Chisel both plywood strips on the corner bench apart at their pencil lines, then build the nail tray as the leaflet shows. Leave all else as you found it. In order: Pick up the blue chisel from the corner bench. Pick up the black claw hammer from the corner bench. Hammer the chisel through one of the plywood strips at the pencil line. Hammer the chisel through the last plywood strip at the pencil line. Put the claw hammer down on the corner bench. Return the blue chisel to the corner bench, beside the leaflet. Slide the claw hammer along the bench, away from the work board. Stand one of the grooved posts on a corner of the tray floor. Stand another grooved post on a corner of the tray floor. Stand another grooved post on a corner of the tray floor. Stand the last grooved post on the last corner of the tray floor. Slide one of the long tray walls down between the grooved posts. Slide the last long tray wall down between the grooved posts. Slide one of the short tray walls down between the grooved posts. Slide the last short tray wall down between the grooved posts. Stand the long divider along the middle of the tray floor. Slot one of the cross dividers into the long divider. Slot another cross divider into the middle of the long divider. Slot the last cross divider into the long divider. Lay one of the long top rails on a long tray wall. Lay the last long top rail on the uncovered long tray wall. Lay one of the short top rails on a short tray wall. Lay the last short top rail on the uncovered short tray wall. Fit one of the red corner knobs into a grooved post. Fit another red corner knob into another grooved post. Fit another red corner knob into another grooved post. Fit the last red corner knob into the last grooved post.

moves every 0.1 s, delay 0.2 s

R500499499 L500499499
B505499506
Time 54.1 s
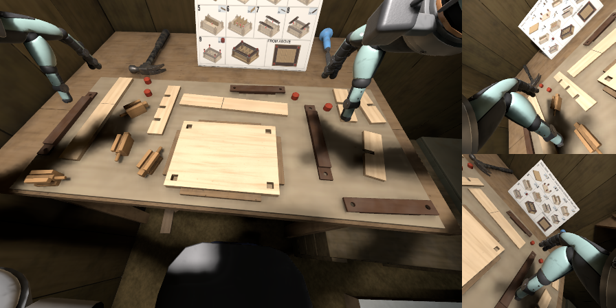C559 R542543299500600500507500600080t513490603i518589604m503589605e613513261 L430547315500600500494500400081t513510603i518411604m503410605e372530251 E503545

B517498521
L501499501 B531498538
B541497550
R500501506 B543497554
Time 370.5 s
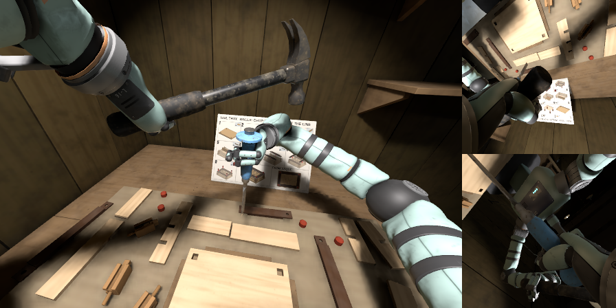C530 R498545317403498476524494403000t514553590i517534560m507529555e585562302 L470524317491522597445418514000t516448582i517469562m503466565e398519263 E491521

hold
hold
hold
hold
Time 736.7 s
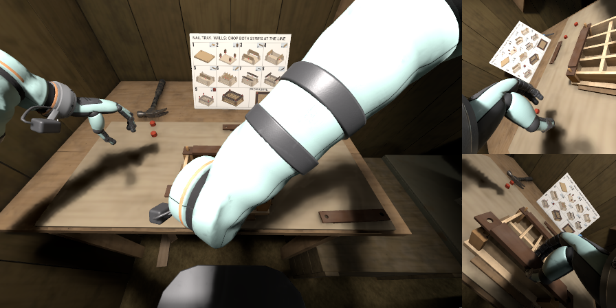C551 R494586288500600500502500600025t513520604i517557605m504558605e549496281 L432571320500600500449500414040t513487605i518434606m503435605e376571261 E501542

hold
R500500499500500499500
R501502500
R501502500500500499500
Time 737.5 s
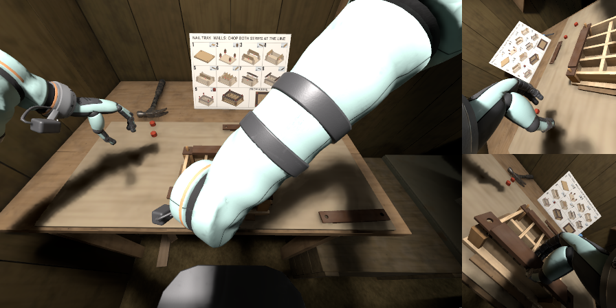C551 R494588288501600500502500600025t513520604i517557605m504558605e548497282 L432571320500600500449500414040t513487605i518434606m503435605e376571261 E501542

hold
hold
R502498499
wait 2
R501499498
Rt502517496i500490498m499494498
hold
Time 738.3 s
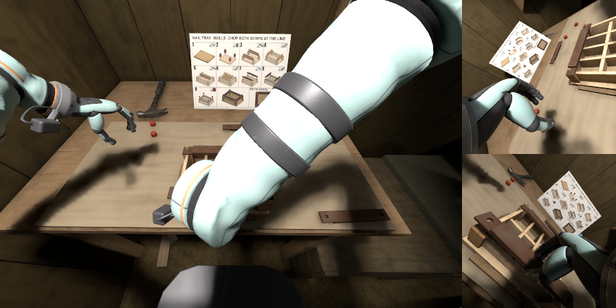C551 R494588288501600500502500600025t513520604i517557605m504558605e548497282 L432571320500600500449500414040t513487605i518434606m503435605e376571261 E501542

R501498499
hold
hold
R501500499
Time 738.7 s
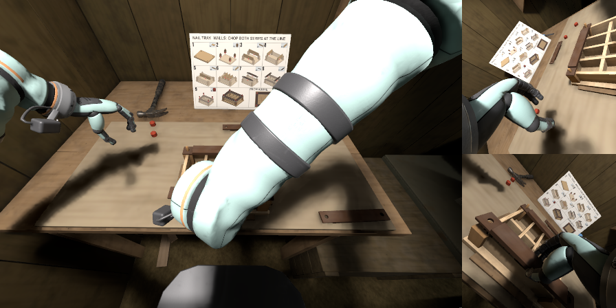C551 R494588288501600500502500600025t513520604i518557606m503558605e548497282 L432571320500600500449500414040t513487605i518434606m503435605e376571261 E501542

R501501499
R501502499e500506505
R501502499
R501502499
hold
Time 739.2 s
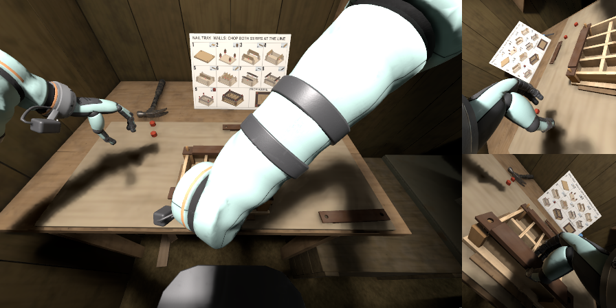C551 R494589288502600500502500600025t513520604i518557606m503558605e548498283 L432571320500600500449500414040t513487605i518434606m503435605e376571261 E501542

hold
hold
hold
R501499500
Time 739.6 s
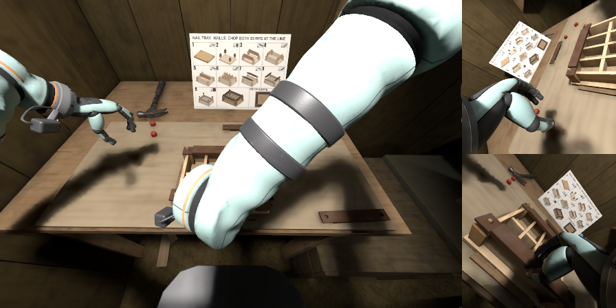C551 R494590288501600500502500600025t513520604i518557606m503558605e547499283 L432571320500600500449500414040t513487605i518434606m503435605e376571261 E501542

R500499500
R500499500
hold
R501499499
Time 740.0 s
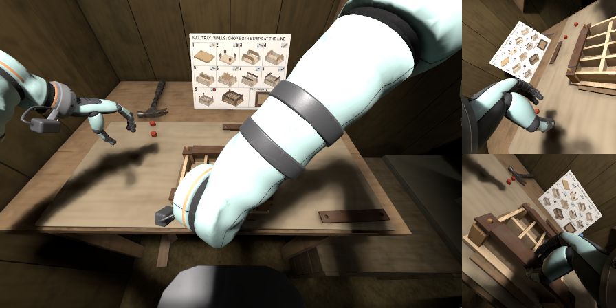C551 R493590289501600500502500600025t513520604i518557606m503558605e547499283 L432571320500600500449500414040t513487605i518434606m503435605e376571261 E501542

R501500499
R502500498
hold
R501499499
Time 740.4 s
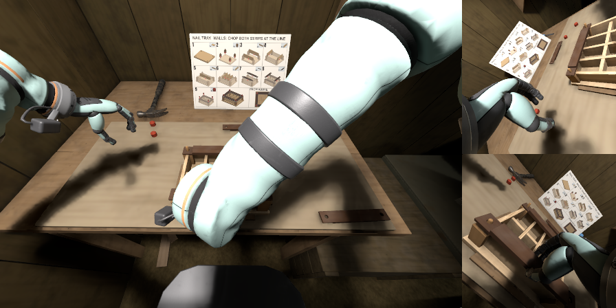C551 R493590289501600500502500600025t513520604i518557606m503558605e547499283 L432571320500600500449500414040t513487605i518434606m503435605e376571261 E501542

hold
Rt501516496i500489497
hold
hold
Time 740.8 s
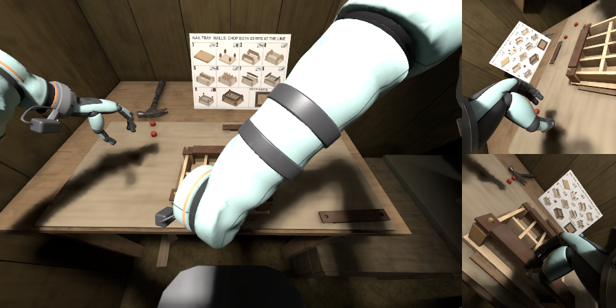C551 R494590288501600500502500600025t513520604i518557606m503558605e547499283 L432571320500600500449500414040t513487605i518434606m503435605e376571261 E501542

R501496499
R501494499
R501491499
R501488498
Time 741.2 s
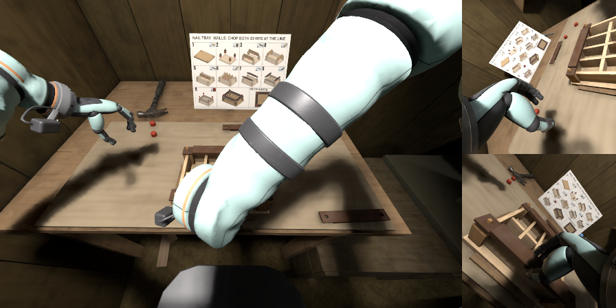C551 R494589288501600500502500600025t513520604i518557606m503558605e547499283 L432571320500600500449500414040t513487605i518434606m503435605e376571261 E501542

R501490498
R501493499
hold
hold
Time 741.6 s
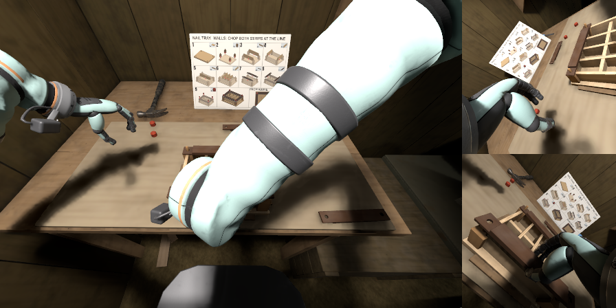C551 R494586288501600500502500600025t513520604i518557606m503558605e549496282 L432571320500600500449500414040t513487605i518434606m503435605e376571261 E501542

R501498499
hold
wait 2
R502500499501500501500
R502502498501499503500
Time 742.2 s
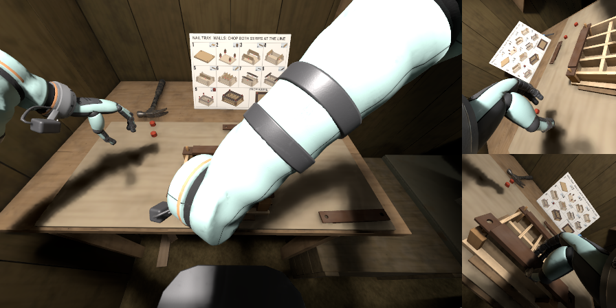C551 R494586288501600500502500600025t513520604i518557606m503558605e549496281 L432571320500600500449500414040t513487605i518434606m503435605e376571261 E501542

R502502498501499503500
R501502499501499502500
hold
R501499498500500501500
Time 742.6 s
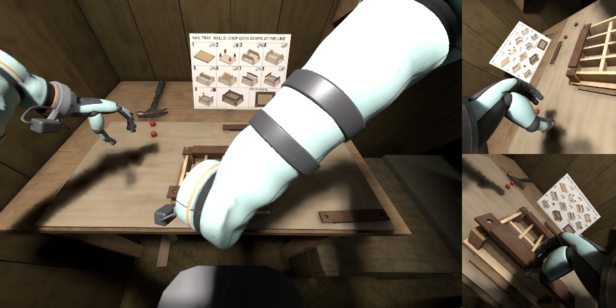C551 R494587288498600502501499600025t513520604i518557606m503558605e550497282 L432571320500600500449500414040t513487605i518434606m503435605e376571261 E501542

hold
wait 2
R501499499
R501500499
R501500499
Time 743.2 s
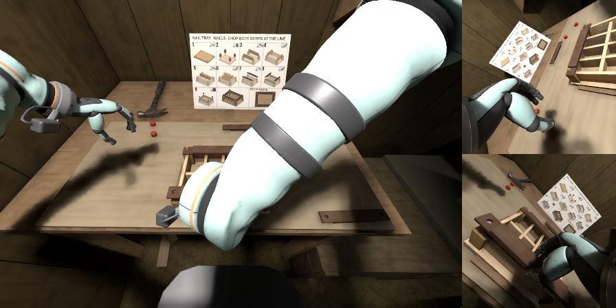C551 R494587288497600501501499600025t513520604i518557606m503558605e550497283 L432571320500600500449500414040t513487605i518434606m503435605e376571261 E501542

R501501499
R501501499
R501501499
R501501499
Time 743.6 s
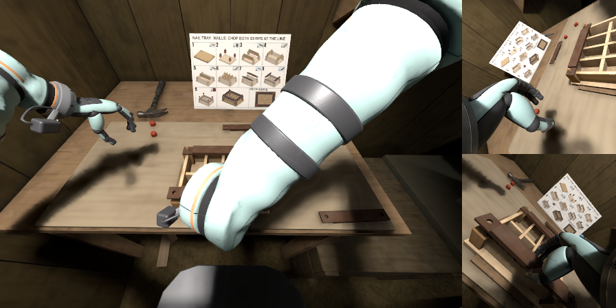C551 R494588288497600501501499600025t513520604i518557606m503558605e550498283 L432571320500600500449500414040t513487605i518434606m503435605e376571261 E501542

R501502499
Rt500516496m501494498
hold
R502499499
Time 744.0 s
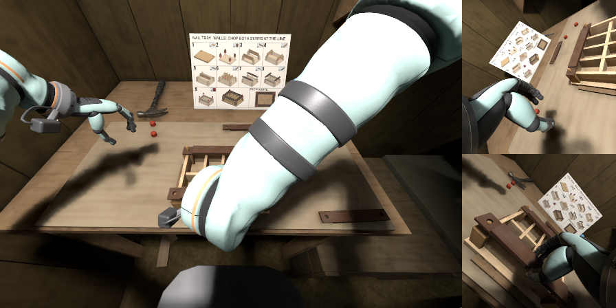C551 R494589288497600501501499600025t513520604i518557606m503558605e549499283 L432571320500600500449500414040t513487605i518434606m503435605e376571261 E501542

hold
hold
hold
hold
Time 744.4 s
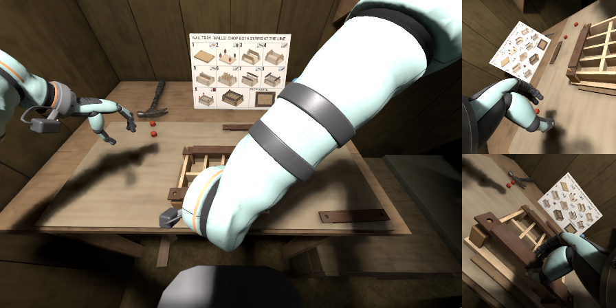C551 R494589288497600501501499600025t513520604i518557606m503558605e549499283 L432571320500600500449500414040t513487605i518434606m503435605e376571261 E501542

hold
R501499500
R501499501
hold
R501499499
R501500498
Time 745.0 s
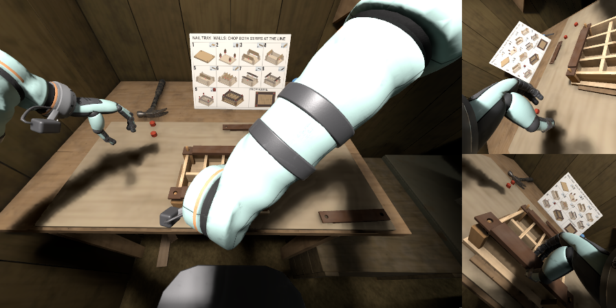C551 R494590289497600501501499600025t513520604i518557606m503558605e549499284 L432571320500600500449500414040t513487605i518434606m503435605e376571261 E501542

R501500498
hold
hold
R501499499
hold
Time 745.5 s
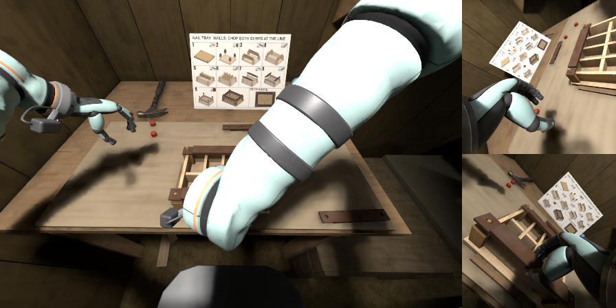C551 R494590288497600501501499600025t513520604i518557606m503558605e549499284 L432571320500600500449500414040t513487605i518434606m503435605e376571261 E501542

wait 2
R501499498
R500501498
R500503499500501500500
R501504499
R501503498
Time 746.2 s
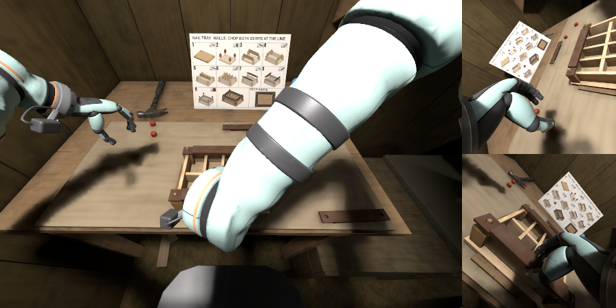C551 R494591288497600501501499600025t513520604i518557606m503558605e548500284 L432571320500600500449500414040t513487605i518434606m503435605e376571261 E501542

R501503498499500499500
R501503499
R501503499
R501502499
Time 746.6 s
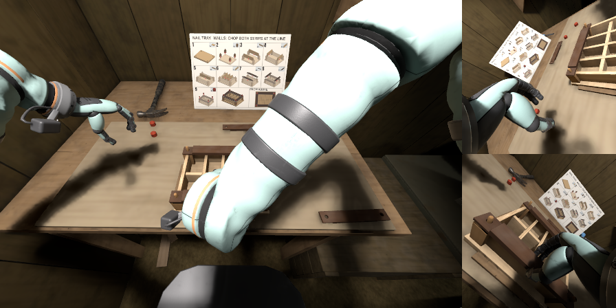C551 R494593288498600500502500600025t513520604i518557606m503558605e546501285 L432571320500600500449500414040t513487605i518434606m503435605e376571261 E501542

R501501498t502516496
hold
R501500499
hold
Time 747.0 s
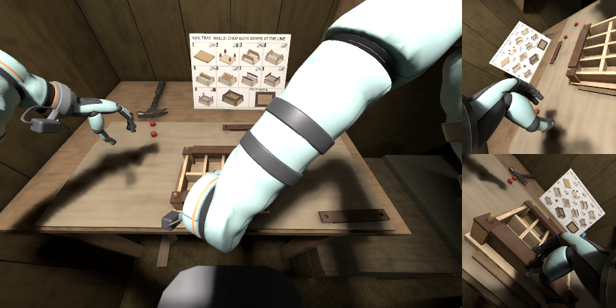C551 R494594288498600501502499600025t513520604i518557605m503558605e546501285 L432571320500600500449500414040t513487605i518434606m503435605e376571261 E501542

hold
R501499499
hold
R501499499
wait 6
Rt501508498i499494498m500497499
R501500499t499500500i500499500m500499500
Rt500499500i500501500m500501500
R501500498t500499500i500502500m500502500
Rt500499500i500503500m500503500
Rt500498500i500503500m500503500
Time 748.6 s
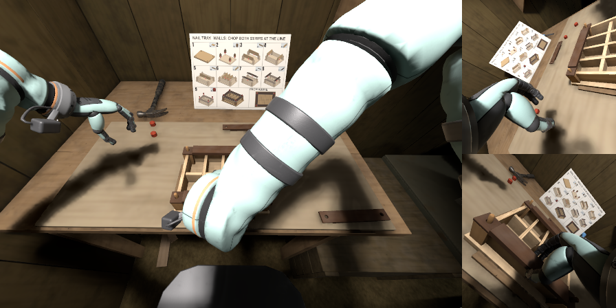C551 R494594288498600500502500600028t513518605i518558606m503558605e546502285 L432571320500600500449500414040t513487605i518434606m503435605e376571261 E501542

Rt500492500i500509500m500508500
Rm500508500
hold
Rt500498500
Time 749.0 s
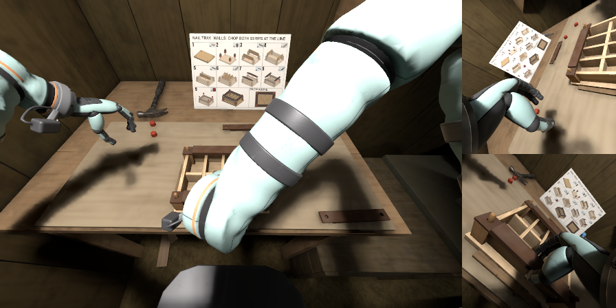C551 R494594288498600500502500600038t513514605i518564606m503564605e546502285 L432571320500600500449500414040t513487605i518434606m503435605e376571261 E501542

hold
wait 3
R501496499
R501491499
R502486504
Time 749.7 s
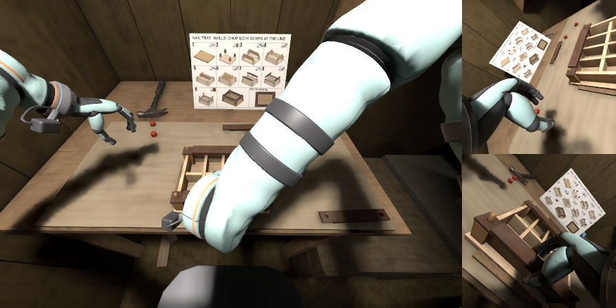C551 R494594288498600500502500600046t513510605i518568605m503569605e546501285 L432571320500600500449500414040t513487605i518434606m503435605e376571261 E501542

R504482512
R507484524
R511491538
R513496547
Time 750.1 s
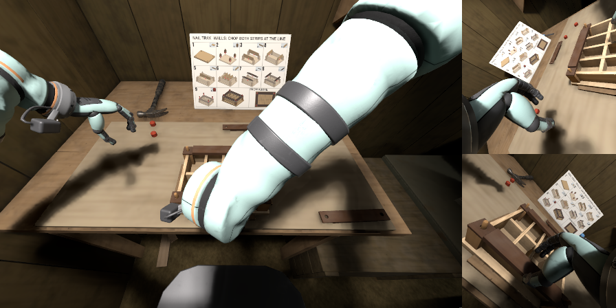C551 R495588294498600500502500600046t513510605i518568605m503569605e554499285 L432571320500600500449500414040t513487605i518434606m503435605e376571261 E501542

R514498550
R514500551
R514500551501499500500
R514500551
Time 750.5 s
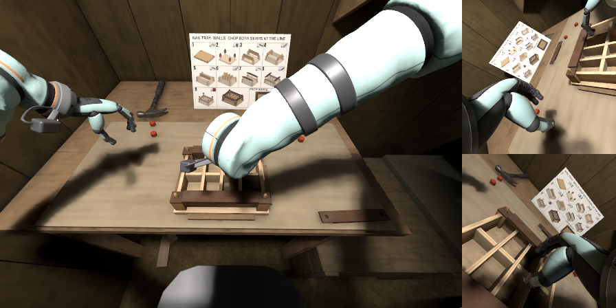C551 R501587316499600499502501600046t513510605i518568605m503569605e567507289 L432571320500600500449500414040t513487605i518434606m503435605e376571260 E501542

R514501550
R513506549501500500500
R513512549
R512517548501499500500
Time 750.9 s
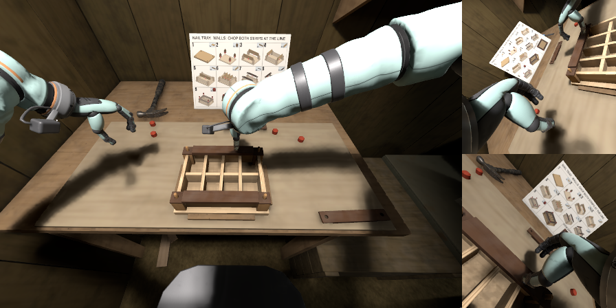C551 R506588336499600499501501600046t513510605i518568605m503569605e573516293 L432571320500600500449500414040t513487605i518434606m503435605e376571260 E501542

R512520546
R512521545
R511521543
R509517535502499500500
